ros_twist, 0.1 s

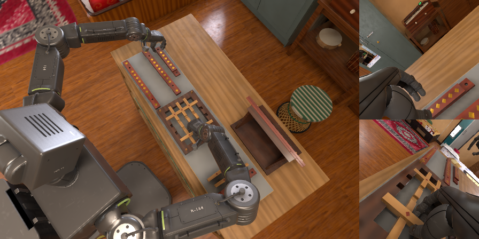R 474 -53 42, -4 -3 -100, 15 99 -4, 10, tips 11 29 105, 18 52 105, 3 52 103, -8 34 56, -18 33 50. L 614 339 156, 0 0 -100, -99 14 0, 22, tips 12 -22 105, 19 -57 105, 5 -56 105, -8 -34 55, -17 -33 50. Base. Camera 215 -252 1041, 24 27 -93, 74 -68 -1

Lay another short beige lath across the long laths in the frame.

right_twist: {linear: {x: 0.000, y: 0.002, z: -0.029}, angular: {x: 0.00, y: 0.00, z: 0.00}}
right_gripper: {position: 0.000}
right_thumb: {thumb_x: 0.000, thumb_y: 0.000, thumb_z: 0.000}
right_index: {index_x: 0.000, index_y: 0.000, index_z: 0.000}
right_middle: {middle_x: 0.000, middle_y: 0.000, middle_z: 0.000}
right_ring: {ring_x: 0.000, ring_y: 0.000, ring_z: 0.000}
right_little: {little_x: 0.000, little_y: 0.000, little_z: 0.000}
left_twist: {linear: {x: 0.000, y: 0.000, z: 0.000}, angular: {x: 0.00, y: 0.00, z: 0.00}}
left_gripper: {position: 0.022}
left_thumb: {thumb_x: 0.000, thumb_y: 0.000, thumb_z: 0.000}
left_index: {index_x: 0.000, index_y: 0.000, index_z: 0.000}
left_middle: {middle_x: 0.000, middle_y: 0.000, middle_z: 0.000}
left_ring: {ring_x: 0.000, ring_y: 0.000, ring_z: 0.000}
left_little: {little_x: 0.000, little_y: 0.000, little_z: 0.000}
cmd_vel: {linear: {x: 0.000, y: 0.000}, angular: {z: 0.00}}
